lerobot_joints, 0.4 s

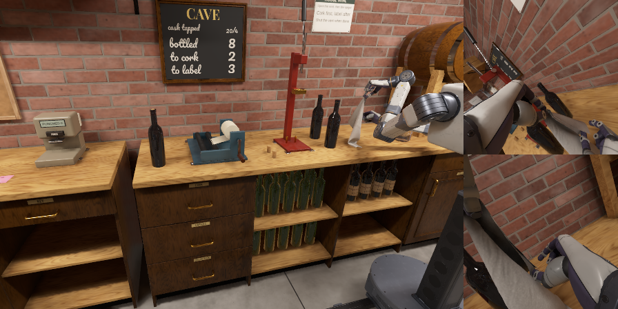R joints 48 16 -71 102 -27 -67 143, 628 71 1068, 66 68 -31, 75 -62 23, 11, tips 15 28 124, 15 65 125, 7 44 74, -10 40 67, -22 39 60. L joints 50 -14 -32 105 -53 -115 31, 578 95 1220, 39 32 -86, -68 -54 -51, 0, tips 14 -38 125, 17 -51 126, 6 -45 63, -10 -43 56, -22 -42 51. Torso joints 759. Base. Camera -735 1271 1480, 89 -23 -39, -24 -97 1
{"right_j1.pos": 48.0, "right_j2.pos": 16.4, "right_j3.pos": -71.2, "right_j4.pos": 101.5, "right_j5.pos": -27.2, "right_j6.pos": -66.6, "right_j7.pos": 143.1, "right_grip.pos": 12, "right_thumb_x.pos": 15.2, "right_thumb_y.pos": 28.4, "right_thumb_z.pos": 124.2, "right_index_x.pos": 15.1, "right_index_y.pos": 65.4, "right_index_z.pos": 125.1, "right_middle_x.pos": 6.5, "right_middle_y.pos": 43.8, "right_middle_z.pos": 74.4, "right_ring_x.pos": -9.8, "right_ring_y.pos": 40.1, "right_ring_z.pos": 66.6, "right_little_x.pos": -21.6, "right_little_y.pos": 39.2, "right_little_z.pos": 59.9, "left_j1.pos": 50.4, "left_j2.pos": -13.9, "left_j3.pos": -32.0, "left_j4.pos": 105.5, "left_j5.pos": -53.3, "left_j6.pos": -115.1, "left_j7.pos": 31.3, "left_grip.pos": 0, "left_thumb_x.pos": 14.1, "left_thumb_y.pos": -37.8, "left_thumb_z.pos": 125.5, "left_index_x.pos": 17.0, "left_index_y.pos": -51.5, "left_index_z.pos": 125.7, "left_middle_x.pos": 6.2, "left_middle_y.pos": -44.8, "left_middle_z.pos": 63.1, "left_ring_x.pos": -10.1, "left_ring_y.pos": -43.0, "left_ring_z.pos": 55.8, "left_little_x.pos": -21.9, "left_little_y.pos": -42.1, "left_little_z.pos": 50.8, "t1.pos": 759.3, "forward.pos": 0.0, "left.pos": 0.0, "turn_left.pos": 0.0}

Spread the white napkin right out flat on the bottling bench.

{"right_j1.pos": 47.9, "right_j2.pos": 15.7, "right_j3.pos": -71.2, "right_j4.pos": 101.0, "right_j5.pos": -27.5, "right_j6.pos": -66.7, "right_j7.pos": 143.2, "right_grip.pos": 2, "right_thumb_x.pos": 15.3, "right_thumb_y.pos": 35.8, "right_thumb_z.pos": 124.2, "right_index_x.pos": 16.2, "right_index_y.pos": 58.7, "right_index_z.pos": 125.2, "right_middle_x.pos": 6.4, "right_middle_y.pos": 43.8, "right_middle_z.pos": 73.7, "right_ring_x.pos": -9.9, "right_ring_y.pos": 40.1, "right_ring_z.pos": 66.6, "right_little_x.pos": -21.1, "right_little_y.pos": 38.9, "right_little_z.pos": 59.3, "left_j1.pos": 50.4, "left_j2.pos": -14.0, "left_j3.pos": -31.9, "left_j4.pos": 105.5, "left_j5.pos": -53.3, "left_j6.pos": -115.1, "left_j7.pos": 31.3, "left_grip.pos": 0, "left_thumb_x.pos": 15.6, "left_thumb_y.pos": -52.9, "left_thumb_z.pos": 120.7, "left_index_x.pos": 18.7, "left_index_y.pos": -39.5, "left_index_z.pos": 121.6, "left_middle_x.pos": 6.3, "left_middle_y.pos": -44.3, "left_middle_z.pos": 63.4, "left_ring_x.pos": -10.0, "left_ring_y.pos": -42.5, "left_ring_z.pos": 55.9, "left_little_x.pos": -21.6, "left_little_y.pos": -42.1, "left_little_z.pos": 50.8, "t1.pos": 759.3, "forward.pos": 0.0, "left.pos": 0.0, "turn_left.pos": 0.0}
